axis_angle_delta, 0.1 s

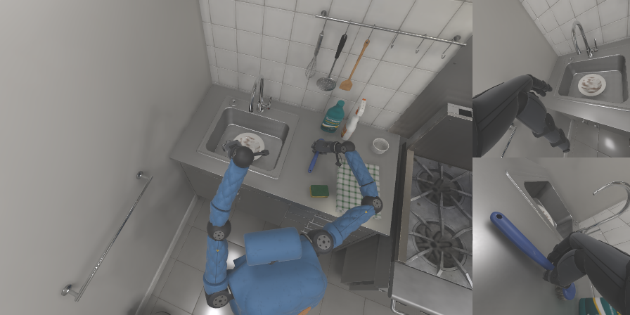R 556 -559 203, 25 -15 -96, 73 68 9, 8, tips 17 32 124, 24 56 124, 6 57 124, -14 58 121. L 525 -34 577, 0 0 -100, -100 0 0, 96, tips 17 13 122, 29 -106 123, 6 -107 125, -18 -107 121. Camera 60 135 1491, 45 -16 -88, -39 -92 -4

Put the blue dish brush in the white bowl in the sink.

right position: 0.0 0.1 2.5; gripper: 0.0; thumb: 0.1 1.3 -0.4; index: -0.1 -0.7 -0.3; middle: 0.0 -0.3 -0.1; ring: 0.0 -0.1 0.0
left position: 0.0 0.0 0.0; rotation: -0.74 -0.68 0.03 0.1
